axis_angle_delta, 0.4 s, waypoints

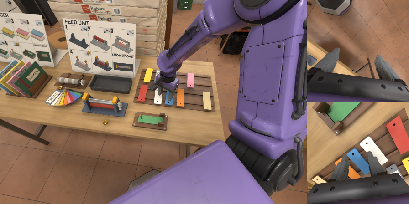R 447 -271 78, 0 0 -100, 89 46 0, 49. L 371 416 253, 0 0 -100, 0 100 0, 94. Base. Head -27 56. Camera 113 -32 617, 50 -25 -83, -45 -89 0

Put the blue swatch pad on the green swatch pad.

right position: 1.7 -3.5 -1.2; rotation: -0.01 -0.02 1.00 19.2
left position: 0.0 0.0 0.0
base: 0.0 0.0 0.0
